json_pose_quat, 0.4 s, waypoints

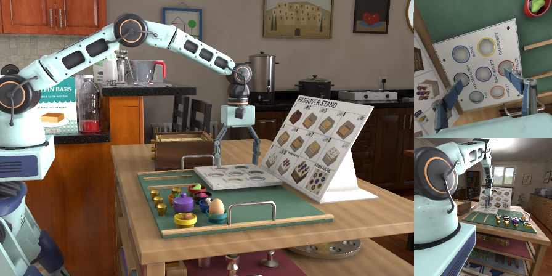R 672 -7 67, 0 0 -100, -100 -3 0, 112. Base. Camera 277 -1269 376, 22 96 -17, 97 -23 1
{"arm": {"position": [0.672, -0.007, 0.067], "rotation": [0.000, 0.718, -0.696, 0.000], "gripper": 0.112}, "base": [0.000, 0.000, 0.000]}

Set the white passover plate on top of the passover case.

{"arm": {"position": [0.672, -0.005, 0.038], "rotation": [0.001, 0.718, -0.696, 0.000]}}
